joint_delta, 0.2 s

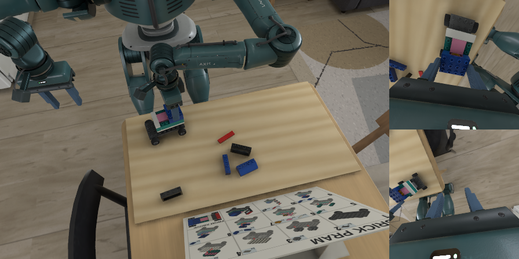R joints 97 71 -85 129 -80 98 -120, 340 -271 241, 0 0 -100, -2 -100 0, 50. L joints 77 18 -89 114 77 -92 17, 331 3 119, 0 -1 -100, -98 -19 0, 63. Torso joints 347. Base. Camera 793 21 752, -50 5 -86, 18 98 -4

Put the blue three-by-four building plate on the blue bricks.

R501500501499501501500500 L500501501499504498498489 B500500500
